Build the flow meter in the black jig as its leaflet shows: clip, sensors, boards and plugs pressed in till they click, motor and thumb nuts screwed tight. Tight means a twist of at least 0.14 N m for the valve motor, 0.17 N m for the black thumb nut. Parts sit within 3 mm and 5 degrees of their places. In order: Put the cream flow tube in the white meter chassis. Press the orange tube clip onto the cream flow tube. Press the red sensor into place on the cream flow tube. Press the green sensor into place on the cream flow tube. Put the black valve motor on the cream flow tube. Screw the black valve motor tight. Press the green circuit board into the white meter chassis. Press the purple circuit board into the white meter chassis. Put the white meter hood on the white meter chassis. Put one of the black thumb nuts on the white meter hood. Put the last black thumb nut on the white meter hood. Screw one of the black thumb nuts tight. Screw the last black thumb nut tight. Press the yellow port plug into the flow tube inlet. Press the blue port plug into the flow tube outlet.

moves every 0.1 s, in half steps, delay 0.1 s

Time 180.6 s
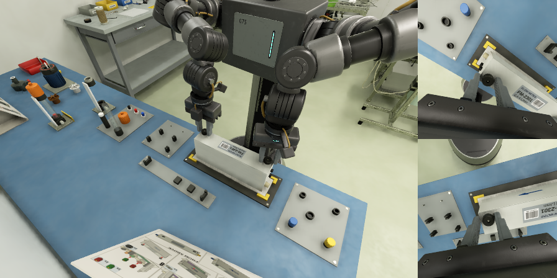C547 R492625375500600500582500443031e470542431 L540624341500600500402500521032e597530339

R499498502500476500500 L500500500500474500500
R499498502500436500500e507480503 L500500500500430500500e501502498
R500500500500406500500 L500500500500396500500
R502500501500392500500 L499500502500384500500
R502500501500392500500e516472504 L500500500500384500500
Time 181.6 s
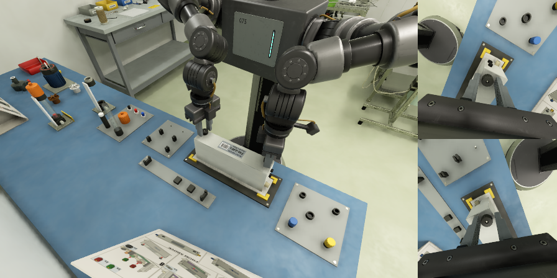C547 R492625375500600500560500580031e475532433 L540624341500600500487500401032e598534336

R500500500500392500500e504496502 L500500500500382500500
R499498502500392500500e497502501 L499500502498382499500
R499498502500392500500e496504500 L499498502498382499500
R500500500500392500500e500500500 L499500502500384500500
R500500500500392500500e498502499 L500500500500384500500
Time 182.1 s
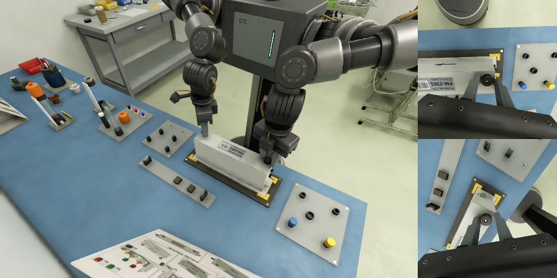C547 R492624375500600500469500595031e476531433 L540624341500600500579500439032e598535336

R500500500500392500500 L500500500500384500500
R500500500500392500500e502498501 L500500500500384500500
R500500500500392500500e498502499 L500500500500382500500e500490504
R500500500500392500500e496504500 L500500500500382500500
R499500502500392500500e499498502 L499498502500382500500
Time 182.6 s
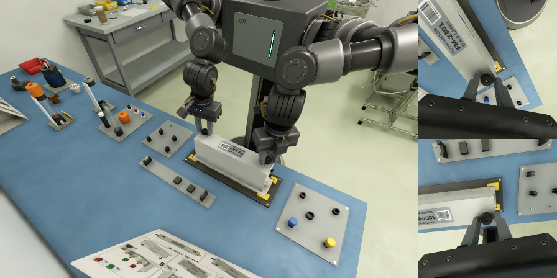C547 R492624375500600500404500529031e476531433 L540624341500600500593500538032e598535336

R499500502500392500500e499500502 L501500503500384500500
R500500500500392500500e497502501 L502500501500382500500
R501500498500392500500e498502499 L500500500500384500500
R500500500500390500500e500498500 L500500500500382500500e498490504
R499500502500392500500e502498501 L500500500500384500500e498484506
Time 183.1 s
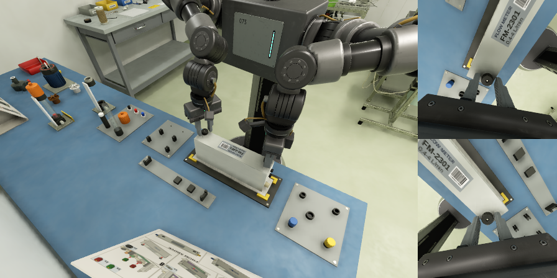C547 R492625375500600500422500438031e476531433 L540625341500600500514500599032e598536336

R499498502500392500500e502498501 L500498500500384500500
R500498500501392498500e502498501 L499498502500382500500
R500500500501392498500e500500500 L500500500500382500500
R500500500500414500500 L500500500500406500500
R500500500500454500500 L500500500500450500500
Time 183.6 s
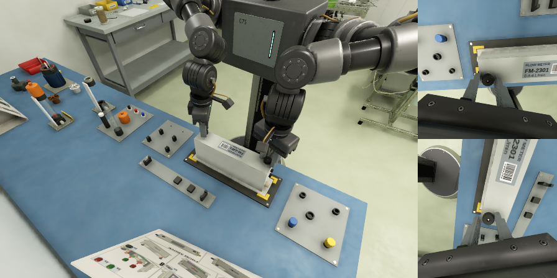C547 R492625375500600500500500400031e477530434 L540624341500600500426500567032e598537336

hold
hold
R499500502500500500482 L500500500500500500482
hold
hold
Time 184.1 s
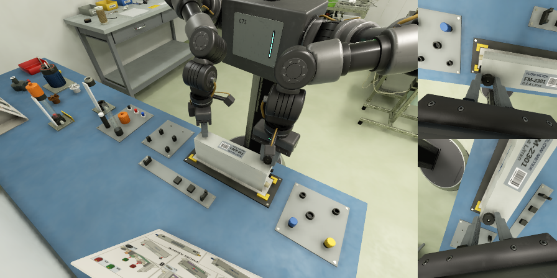C547 R492625375500600500507500400027e477530433 L540624341500600500421500562022e598537336

hold
hold
hold
R500500504500524500500 L500500500500526500500
R500500504502566501500 L500500500500570500500
R500500504502598501500 L500500500500604500500e498490504
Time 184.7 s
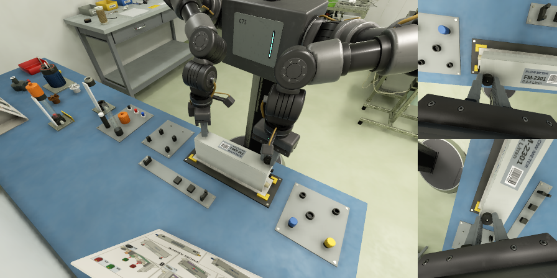C547 R492625375500600500487500401022e476531433 L540624341500600500436500577022e598537336

R500500504500608500500 L500500500500616500500
R500500504500608500500 L502500501500616500500
R500500504500610500500 L502500501502618501500e503490503
R500500504502610501500 L500500500502616501500
R498500504502612501500 L502500501500618500500
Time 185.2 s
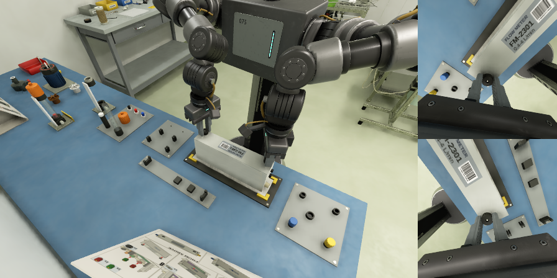C547 R492625375500600500412500453022e472537432 L540624341500600500533500594022e598534337

R498500504502612501500e494514498 L501500503500618500500e498490504
R498498504500610500500e501500498 L501500503500618500500
R498498504500612500500e503496499 L501500503500618500500
R498498504500612500500e500500500 L502500501500618500500
R498500504502610501500e499500502 L502500501500616500500
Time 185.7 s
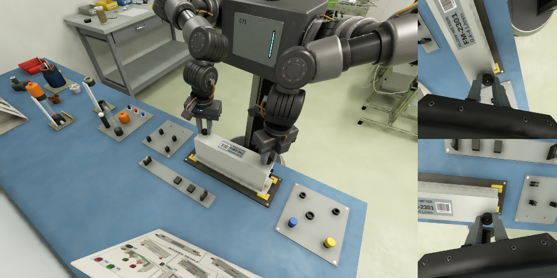C547 R492625375500600500411500546022e471539432 L540624341500600500598500518022e597532338

R498498504502610501500e500502500 L502500501500616500500
R498498504500610500500e500500500 L502500501500616500500e504510495
R497498503500610500500e502496501 L502500501500618500500
R497498503502610501500e502498501 L502500501500618500500
R498498506500610500500e498500499 L502500501500618500500
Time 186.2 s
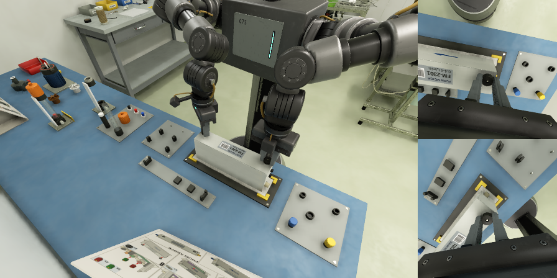C547 R492625375500600500487500599022e471539432 L540624341500600500566500425022e597531338

R498498506500610500500e497500501 L502500501500616500500
R498500506503610499500e497500501 L502500501500616500500e503504497
R498500506503610499500e500500500 L503500499500616500500e505514493
R498500506502612501500e499498502 L503500499500618500500
R497498507502612501500e499500502 L503500499500618500500
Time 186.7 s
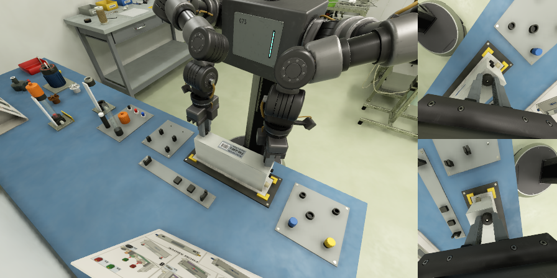C547 R492625374500600499574500567022e471539432 L540624341500600500469500405022e597532338

R497498507502612501500e499498502 L503500499500618500500
R497500507503610499500e497502501 L503500499500616500500
R499498508503610499500e497500501 L503500499500616500500e502508496
R499498508503612499500e496506500 L503500499498618499500
R499500508503610499500e490518498 L503500499498618499500
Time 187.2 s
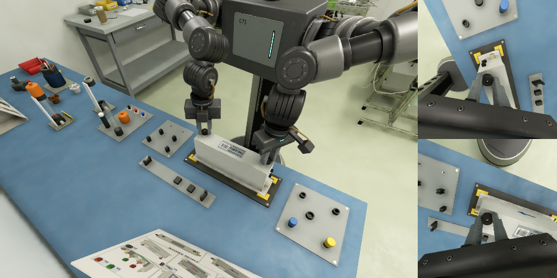C547 R492625374500600499597500477022e471540431 L540625341500600501402500479022e597531338

R500500506501588498500e490518498 L503500499498592499500e498502499
R500500506501548498500 L503500499498548499500
hold
hold
hold
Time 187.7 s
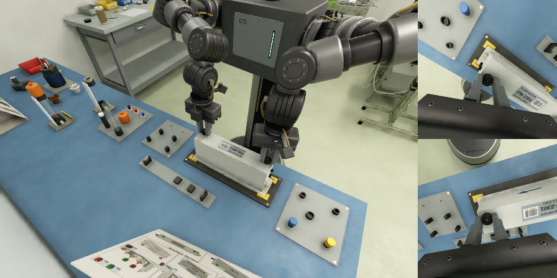C547 R492625374500600499581500441022e470542431 L540625341500600500402500521022e597532338

R500500506503500499514 L501500498500500500514
R500500506503500499509 L501500498500500500509
L503500499498498499500
hold
R501498503
hold
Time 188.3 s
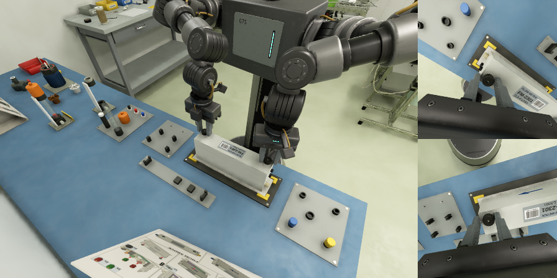C547 R492625375500600500581500441031e470542431 L541625341500600500402500521031e597532338

R500500500500478500500 L498498499500478500500
R500500500500436500500 L498498499500436500500
R500500500500404500500 L500500500500404500500
R500500500500392500500 L501500503500392500500e503506497
R502498501500392500500 L502500501500392500500
